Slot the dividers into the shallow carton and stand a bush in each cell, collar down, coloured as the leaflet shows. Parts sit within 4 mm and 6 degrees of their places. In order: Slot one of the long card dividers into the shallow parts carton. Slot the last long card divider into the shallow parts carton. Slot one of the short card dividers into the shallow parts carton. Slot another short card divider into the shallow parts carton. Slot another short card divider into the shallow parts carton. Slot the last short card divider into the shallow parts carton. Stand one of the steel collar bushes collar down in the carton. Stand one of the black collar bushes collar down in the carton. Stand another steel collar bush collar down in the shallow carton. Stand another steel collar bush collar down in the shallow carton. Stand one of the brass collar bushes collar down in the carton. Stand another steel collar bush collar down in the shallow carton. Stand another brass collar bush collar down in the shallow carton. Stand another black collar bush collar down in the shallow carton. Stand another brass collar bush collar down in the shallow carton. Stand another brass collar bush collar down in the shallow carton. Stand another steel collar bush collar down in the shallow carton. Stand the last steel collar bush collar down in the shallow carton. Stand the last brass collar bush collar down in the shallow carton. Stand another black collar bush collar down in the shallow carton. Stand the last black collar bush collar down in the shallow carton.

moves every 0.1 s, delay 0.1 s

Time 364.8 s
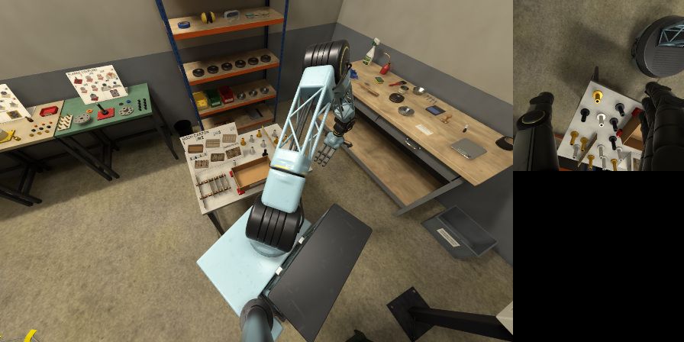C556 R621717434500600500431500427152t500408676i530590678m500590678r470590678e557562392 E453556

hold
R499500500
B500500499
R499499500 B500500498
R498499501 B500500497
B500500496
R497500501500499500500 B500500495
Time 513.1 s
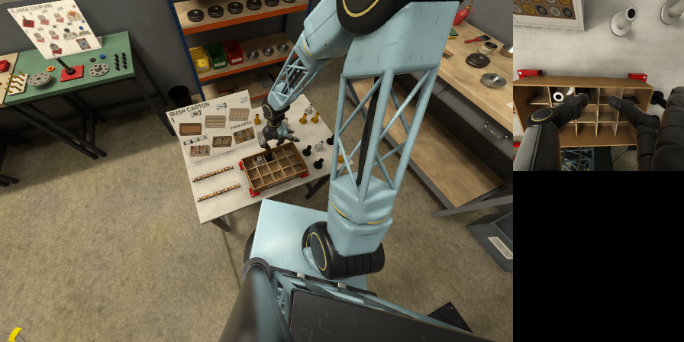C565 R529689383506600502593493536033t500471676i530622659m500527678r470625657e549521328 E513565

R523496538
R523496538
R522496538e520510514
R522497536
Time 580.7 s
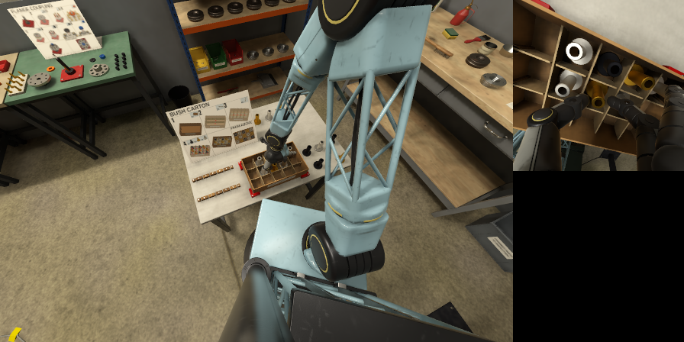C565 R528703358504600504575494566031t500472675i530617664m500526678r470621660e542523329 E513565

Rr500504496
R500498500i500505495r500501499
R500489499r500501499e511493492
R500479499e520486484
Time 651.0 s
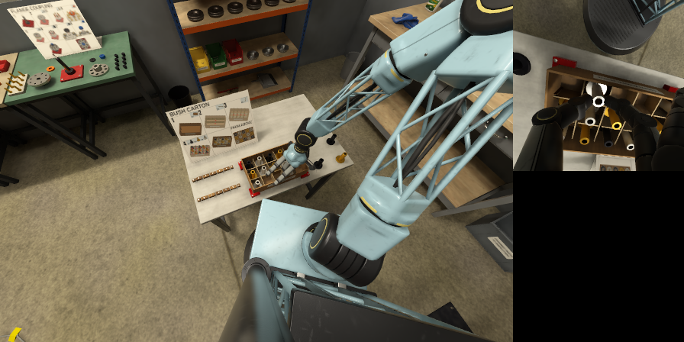C565 R548699349495600496416493445018t500479675i530626656m500519677r470628654e593525326 E513565

R500507500e497505508
R500503501e497503504
R500501501e498501501
Re499500500
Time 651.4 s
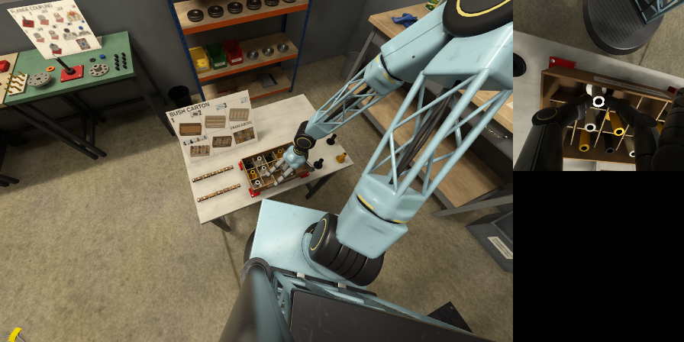C565 R548702349495600496416494445018t500479675i530626656m500519677r470628654e592527329 E513565

hold
hold
Rt500512496i500501499m500482494r500499501
Rt500504499i500500499m500494498
Rt500499500i500499500m500500499r500500499
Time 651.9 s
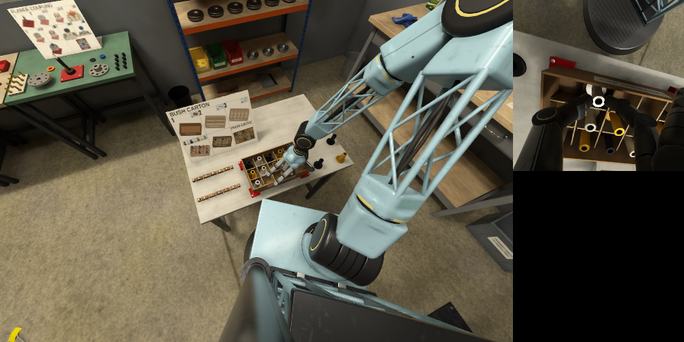C565 R548702349495600496416494445018t500478675i530626656m500520678r470627654e591527329 E513565

Ri500500501m500501500r500501499
R500500499t500499500i500501500r500501499
Rm500501500
R500500500t500497500m500502500
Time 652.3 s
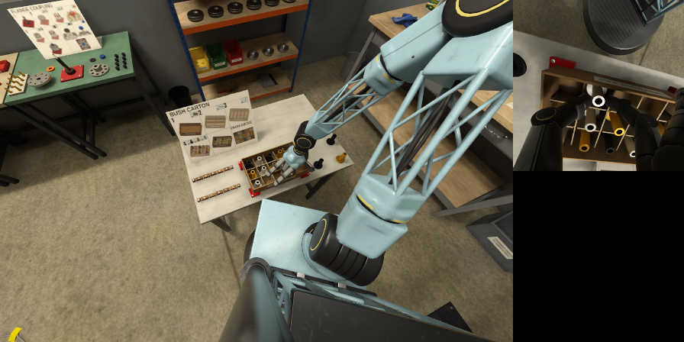C565 R548702349495600496416494445022t500476676i530626656m500522678r470628654e591526329 E513565

Rt500496499m500504499
Rt500496499m500503499
Rt500498500m500502500r500499501
Rt500498501i500499501m500502501r500498502
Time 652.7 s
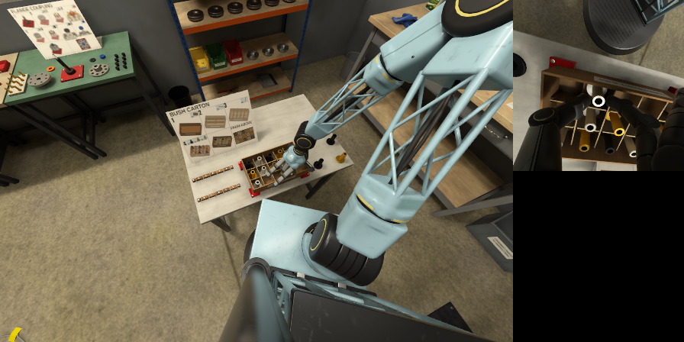C565 R548702349495600496416494445029t500473675i530626656m500525677r470628654e591527329 E513565

hold
Rr500498502
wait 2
R500489500
R501478501
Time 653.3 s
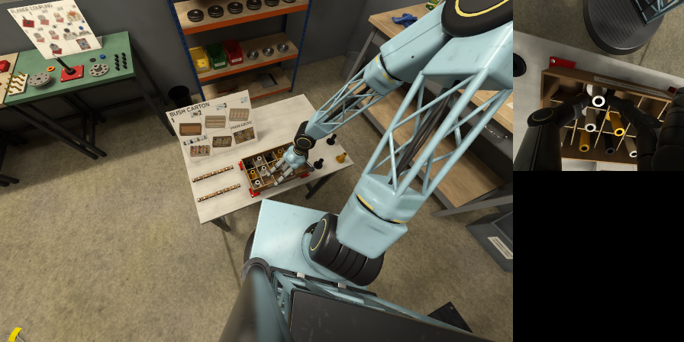C565 R548700349495600496416494445032t500471676i530625657m500526678r470625657e592526327 E513565

R508472502500501500500
R517473504500503500500
R529479509500505500500
R538486513500505501500
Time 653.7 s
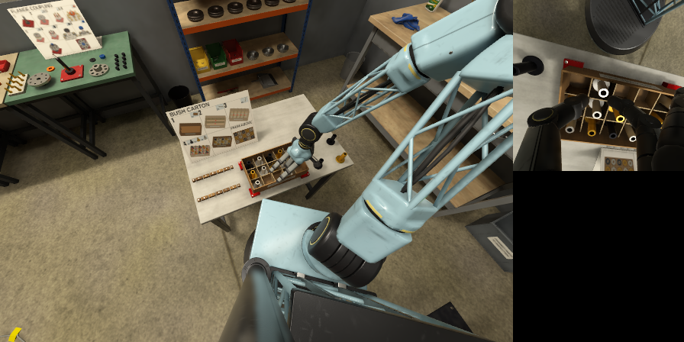C565 R555689352495600497414495449032t500471676i530625657m500526678r470625657e600520314 E513565

R543492515500505501500
R543495514500504500500
R542496514500504500500e527507485
R542497516500504499500e527508487
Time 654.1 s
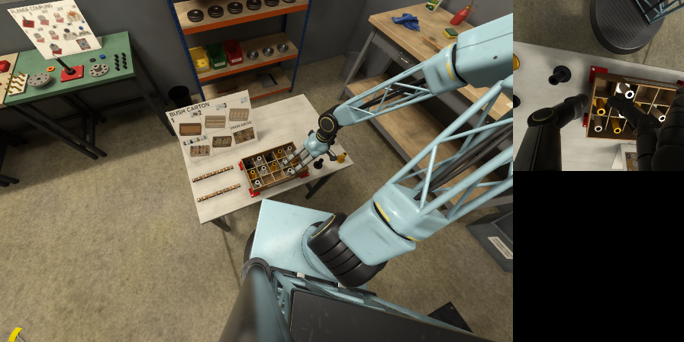C565 R573686358494600497411493454032t500471676i530625657m500526678r470625657e613521306 E513565

R542499515500504499500e524508489
R541500512500503500500e520507489
R542500511500503500500e519507489
R543500512500504499500e520508490
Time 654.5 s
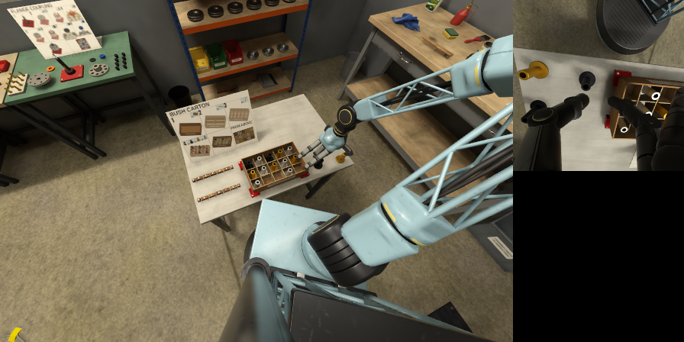C565 R591686363493600497409493459032t500471676i530625657m500526678r470625657e624525300 E513565

R543501514500504499500e520510492
R543502515500504499500
R544503514500504499500
R543504513501504500500
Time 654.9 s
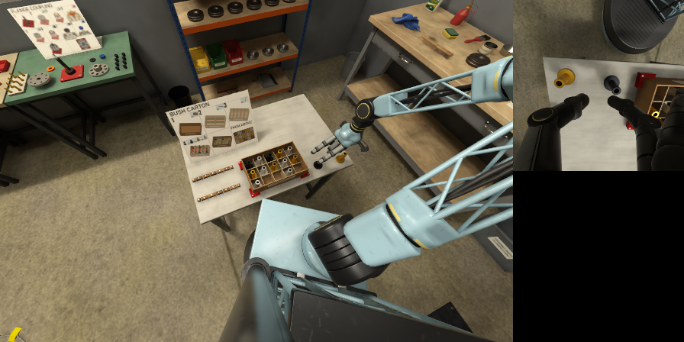C565 R610687369494600497407493464032t500471676i530625657m500526678r470625657e633530297 E513565

R541508512501505500500
R537511512500505499500
R526512510500504499500
R515511506500503499500
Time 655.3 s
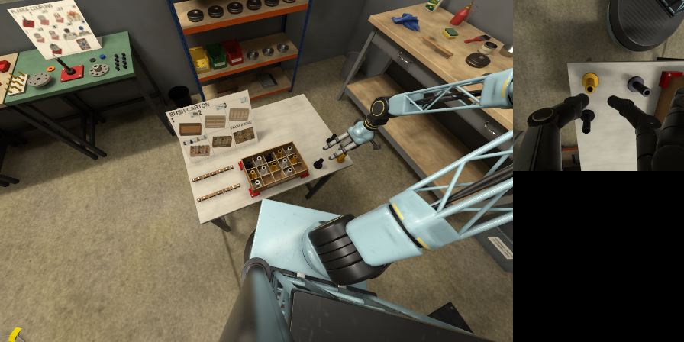C565 R625691374493600498405493470032t500471676i530625657m500526678r470625657e640537297 E513565

R506506502
R502503501
hold
hold
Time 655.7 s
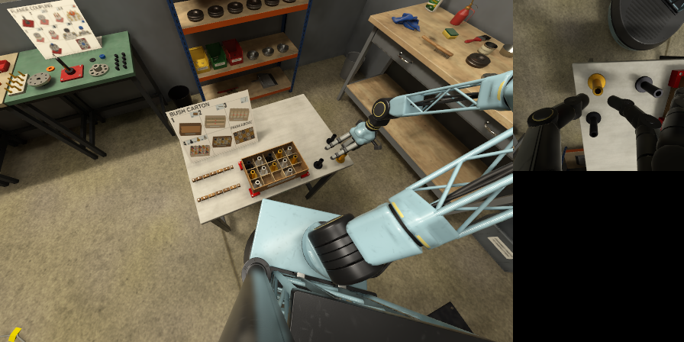C565 R627693375494600498404494472032t500471676i530625657m500526678r470625657e641538299 E513565

hold
R499506499t500499500m500501500
R499513498t500496500m500504500
R499518499
R499519499
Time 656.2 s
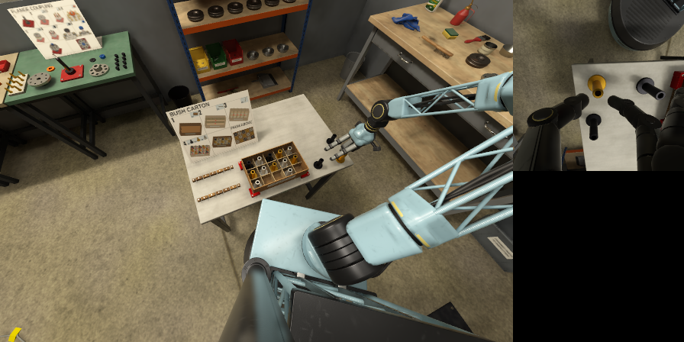C565 R627697374494600498404494472035t500470676i530625657m500528678r470625657e641540301 E513565

R499516499500501500500
R499511499
R499505499
R500502500
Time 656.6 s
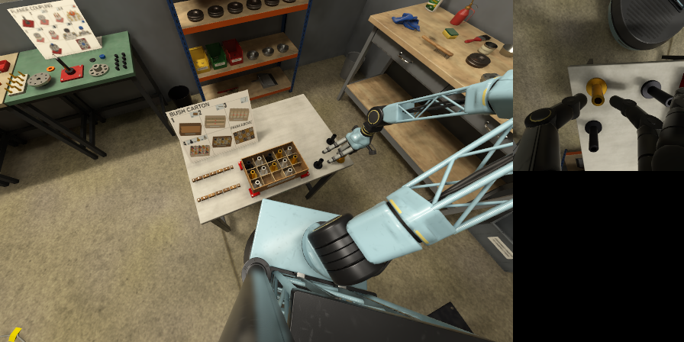C565 R627703374494600498404493473039t500468676i530625657m500530678r470625657e642543304 E513565

R500501500
hold
hold
hold
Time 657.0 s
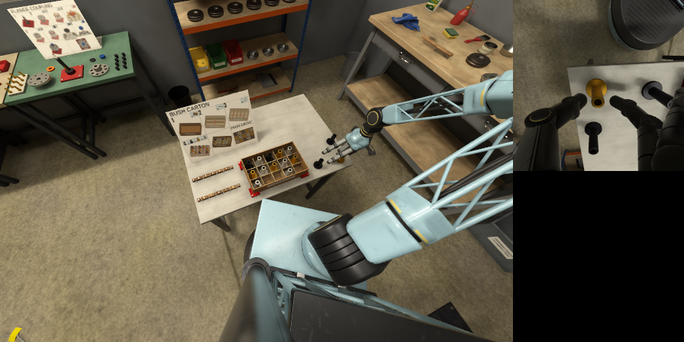C565 R627703374494600498404494473040t500468676i530625657m500530678r470625657e642543304 E513565

Rt500504500m500496500
R500499501t500507500m500493500
R499499501t500510500m500490500
Rt500503499i500499500m500496499r500499501
Rt500509497i500497503m500487495r500495504
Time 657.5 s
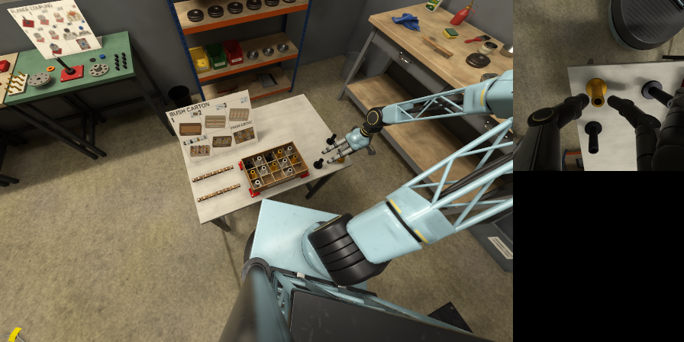C565 R626703374494600498404494473026t500474676i530625657m500523678r470625657e642543304 E513565

Rt500501500i500500499m500498500r500499500
Rt500503499i500501500m500496499r500499500
Rt500510497i500497503m500487496r500497503
R500500500t500517494i500495504m500476490r500495504
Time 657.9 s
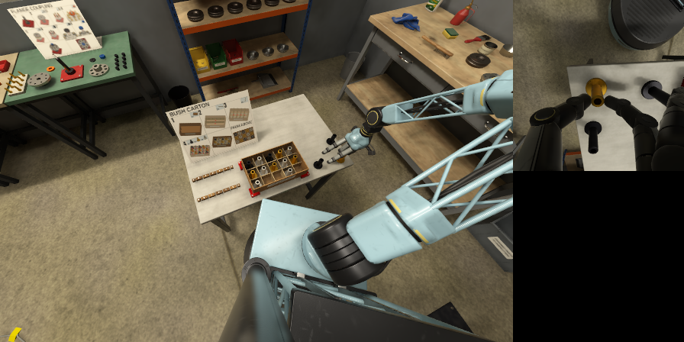C565 R626703374494600498404494473021t500475675i530623659m500520677r470623658e642543304 E513565

Rt500518493i500492506m500475489r500492506
Rt500518493i500492506m500475489r500492506
Ri500492506r500492505
Rt500517494i500492505r500492505
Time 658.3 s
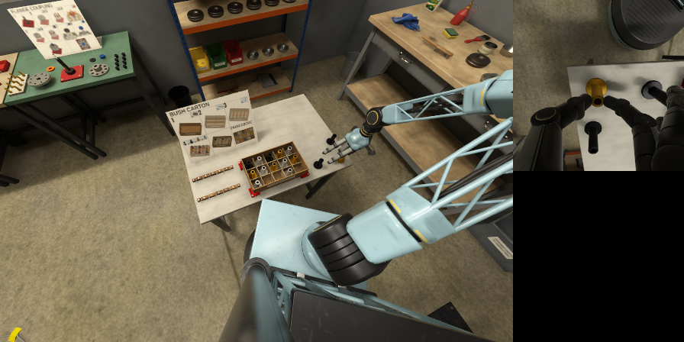C565 R626703374494600498404494473018t500477675i530615665m500518677r470614665e642543304 E513565

Ri500492505m500476490r500492505
Rt500516494i500492505r500492505
Ri500492505m500477490r500493504
Ri500492505r500493504
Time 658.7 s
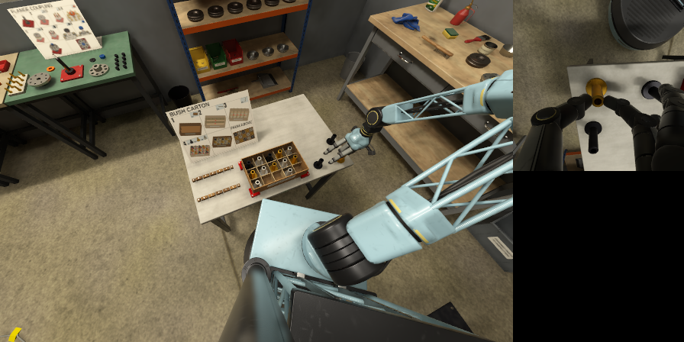C565 R626703374494600498404494473018t500477675i530606671m500518677r470605671e642543304 E513565

Rt500515495i500494503m500478491r500493504
Rr500494503
Ri500498501r500495503
Ri500497501
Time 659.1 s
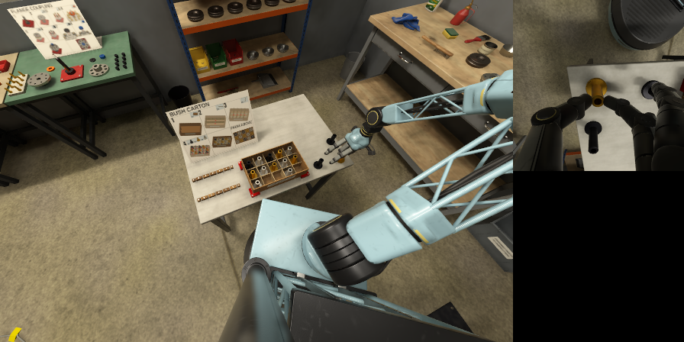C565 R626703374494600498404494473018t500477675i530598675m500518677r470597675e642543304 E513565

Ri500511494r500511494
hold
Rr500511494
Ri500511493r500511493
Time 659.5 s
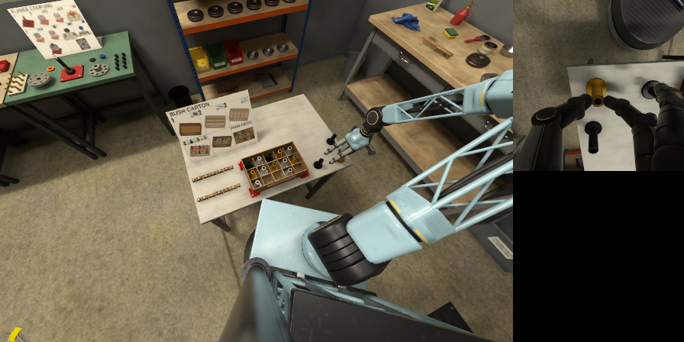C565 R626703374494600498404494473018t500477675i530607670m500518677r470605671e642543304 E513565

Ri500511492r500511493
Ri500510493r500511492
Ri500507494r500510492
Ri500507494r500510492
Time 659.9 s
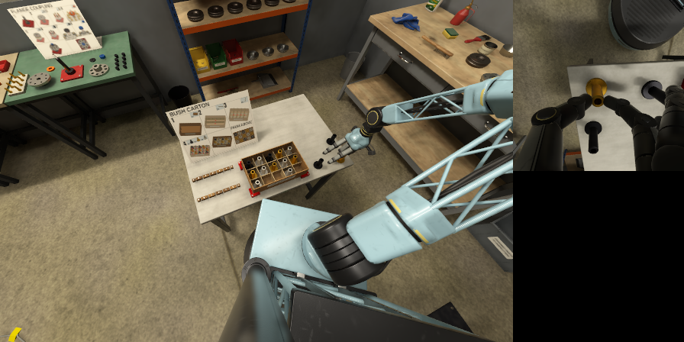C565 R626703374494600498404494473018t500477675i530618663m500518677r470617663e642543304 E513565

hold
hold
R500490500
R500479499
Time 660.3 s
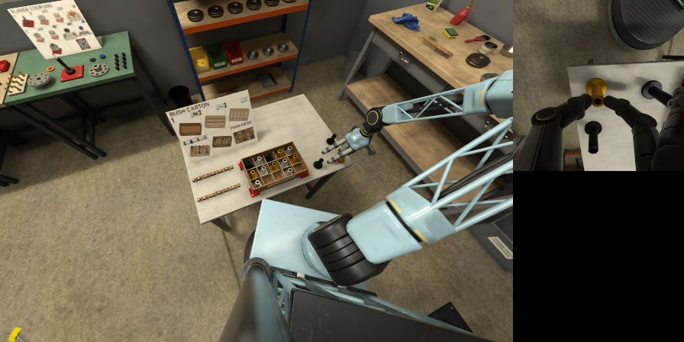C565 R626703374494600498404494473018t500477675i530624658m500518677r470626656e642542304 E513565

R500468499e495483480
R499462499e493481477
R496461499e490479479
R490466497500499500500
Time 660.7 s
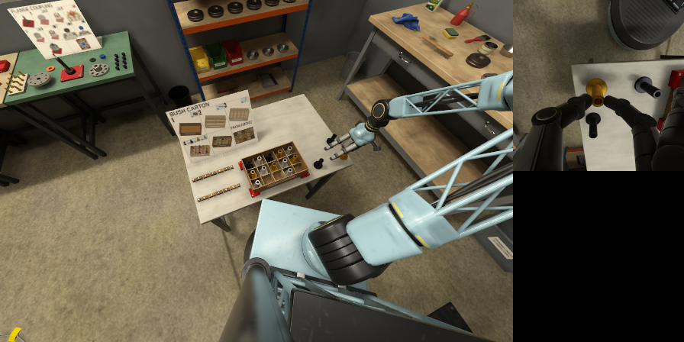C565 R626689374494600498404494473018t500478675i530624658m500518677r470626656e638534295 E513565

R479475495500498500500
R469484492500497500500
R463490489
R462493488500498501500
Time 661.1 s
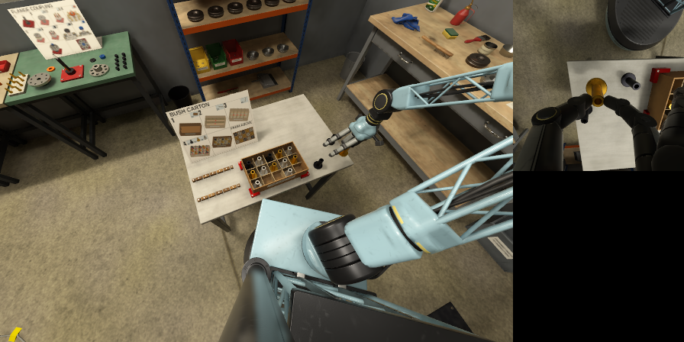C565 R616680371495600499405495469018t500478675i530624658m500518677r470626656e630526292 E513565

R463493487500498501500
R464494486
R463495486499498500500
R464496486
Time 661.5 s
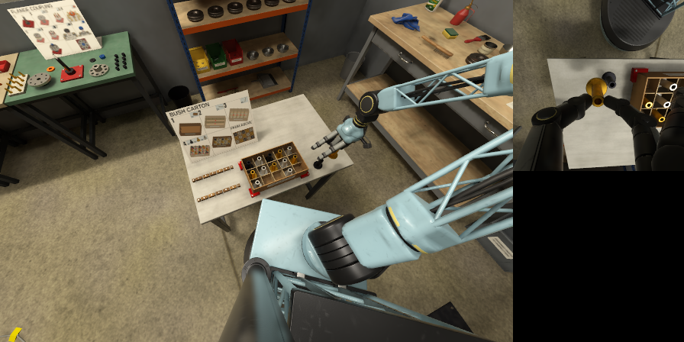C565 R600677365495600499406495468018t500478675i530624658m500519677r470626656e622520293 E513565

R464497487500499501500
R464498488500499501500
R463498488500498501500
R463498490e485495505
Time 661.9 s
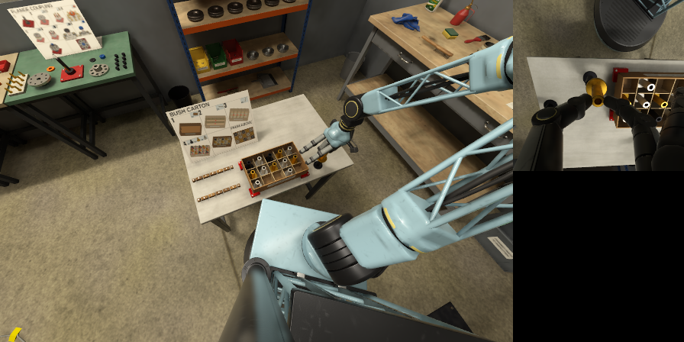C565 R584676360495600498406494466018t500478675i530624658m500519677r470626656e613516294 E513565

R462498488499499500500e485495506
R461498488499498500500e482495507
R461498489500498501500
R462499489
